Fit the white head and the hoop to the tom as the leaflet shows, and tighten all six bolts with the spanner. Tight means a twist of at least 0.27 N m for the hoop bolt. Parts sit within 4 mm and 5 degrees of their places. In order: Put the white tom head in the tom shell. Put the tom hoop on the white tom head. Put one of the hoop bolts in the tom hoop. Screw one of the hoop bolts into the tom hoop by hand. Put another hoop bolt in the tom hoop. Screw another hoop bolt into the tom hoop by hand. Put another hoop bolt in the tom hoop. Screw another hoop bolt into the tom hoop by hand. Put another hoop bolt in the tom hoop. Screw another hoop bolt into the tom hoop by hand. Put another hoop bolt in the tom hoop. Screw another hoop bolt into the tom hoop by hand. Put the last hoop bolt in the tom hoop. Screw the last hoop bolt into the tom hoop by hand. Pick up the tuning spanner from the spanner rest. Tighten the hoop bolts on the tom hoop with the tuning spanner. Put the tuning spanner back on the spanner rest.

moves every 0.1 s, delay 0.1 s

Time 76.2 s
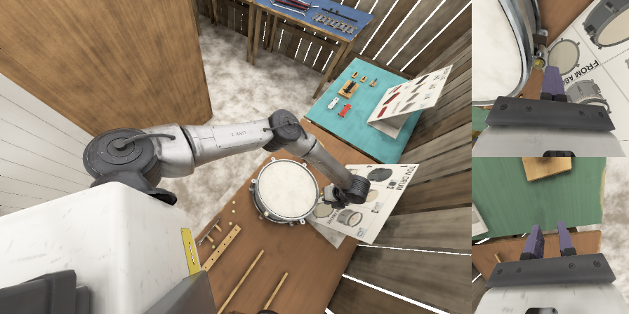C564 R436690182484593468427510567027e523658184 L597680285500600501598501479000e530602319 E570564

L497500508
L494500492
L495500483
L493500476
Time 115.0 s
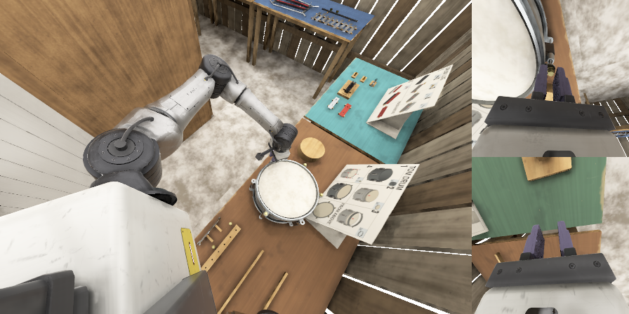C564 R436689182483593468427510567027e523658184 L545677334499600500470500596017e480593366 E570564

hold
hold
L497499503499500500482
L494498506
L489499509
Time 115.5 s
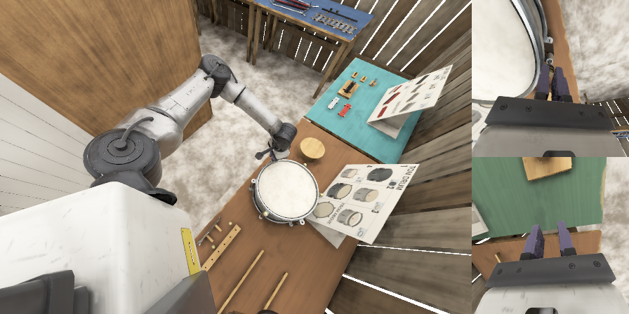C564 R436689182484593468427510567027e523658184 L544676335499600499470500595004e479593366 E570564

L486502509
L489507506
L496510502
L501508498
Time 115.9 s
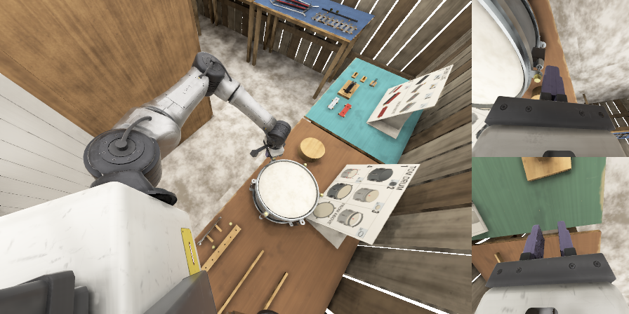C564 R438688182484593468427510567027e525656184 L541677338498600499470501595000e476591368 E570564

L503504496
L510501499
L518500503
L523500505
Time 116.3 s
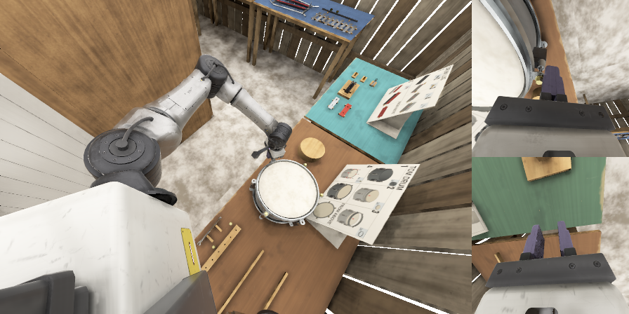C564 R438688182483593468427510567027e525656184 L544678338498600499470500595000e478592367 E570564

L522499505500500499500
L514499505
L502499504
L482500499
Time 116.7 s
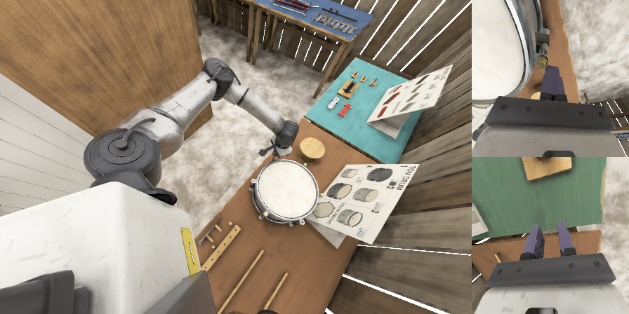C564 R436689182484593468427510567027e523658184 L549680340499600499470500596000e481595365 E570564

L469501492
L476501490
L494500493e499497501
L510500499
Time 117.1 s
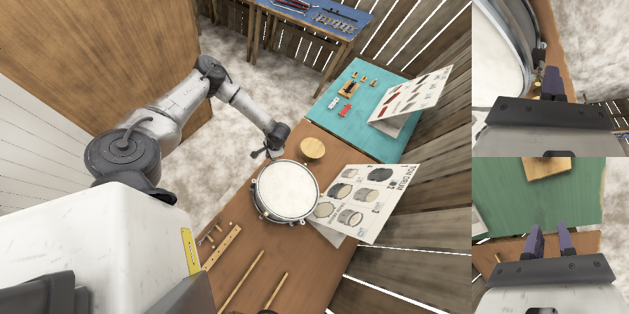C564 R436689182483593468427510567027e523658184 L540680337499600499470500596000e475594367 E570564

L517500503
L514500502
hold
hold
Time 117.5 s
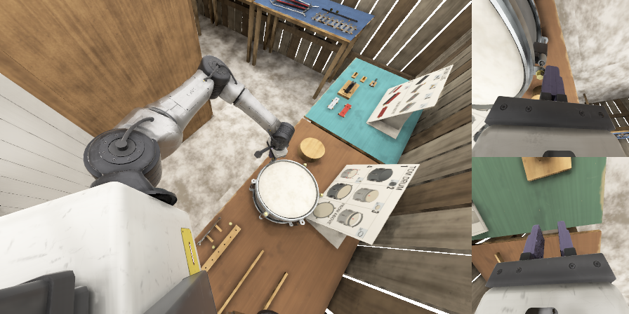C564 R438688182484593468427510567027e525656184 L546679338499600499470500595000e480592366 E570564

hold
L511499501
L519499504
L516499505
